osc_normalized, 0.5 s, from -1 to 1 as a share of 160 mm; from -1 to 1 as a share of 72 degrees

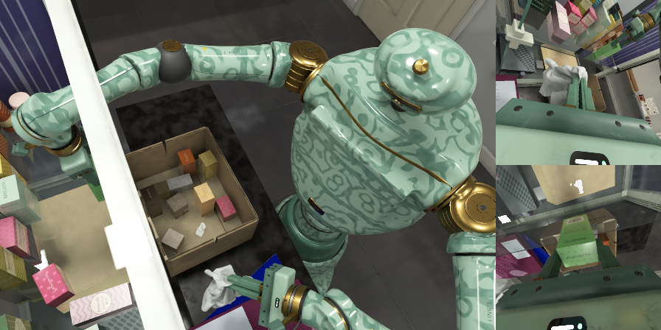R 572 -376 425, -16 3 -99, -28 -96 1, 60. L 486 23 414, 40 -82 -42, -58 -58 57, 3. Base. Camera 634 102 1171, -40 -31 -86, -74 66 11

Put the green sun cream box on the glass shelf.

[0.001, 0.004, -0.004, 0.000, 0.000, 0.000, -0.39, 0.000, 0.000, 0.000, 0.000, 0.000, 0.000, 0.90, 0.000, 0.000, 0.000]
